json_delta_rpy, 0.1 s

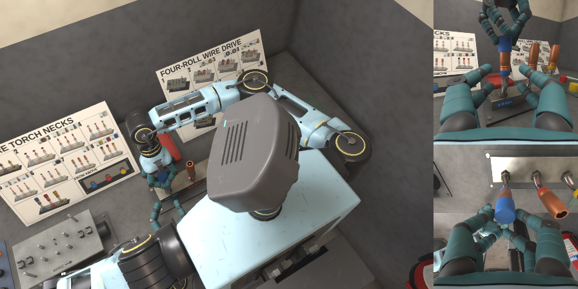R 339 126 198, -26 -1 -97, 1 -100 0, 27, tips 19 -22 131, 19 21 131, -19 0 128, -19 -11 129. L 290 151 120, 90 -38 22, -39 -92 0, 42, tips 19 29 131, 19 -30 132, -19 -29 131, -19 29 131. Base. Camera -88 165 1079, 45 -23 -86, -49 -87 -2

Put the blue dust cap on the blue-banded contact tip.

{"right": {"position": {"x": -0.3, "y": -0.2, "z": -1.1}, "grip": 0.11}}
